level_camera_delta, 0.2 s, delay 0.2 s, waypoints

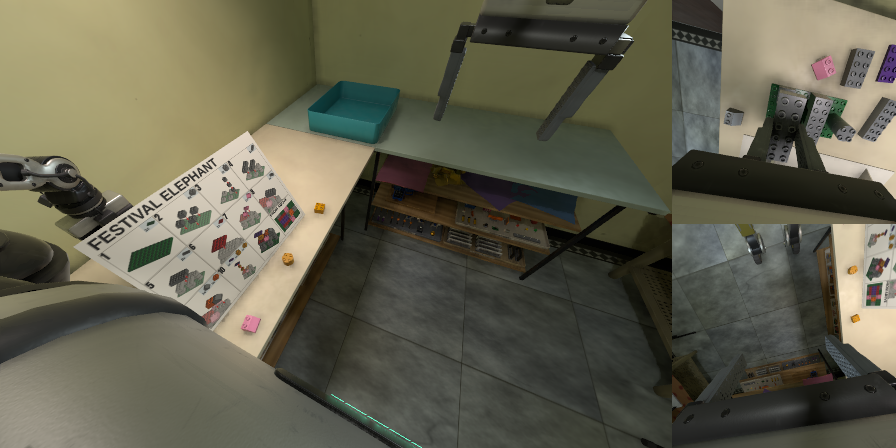R 193 128 279, 0 100 0, -91 0 42, 110. L -518 459 328, 0 100 0, 39 0 92, 30. Base. Head 25 50. Camera 1347, 0 77 64, 100 0 0

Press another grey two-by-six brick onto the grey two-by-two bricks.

R500501500 L508508500500500500490 B500500500
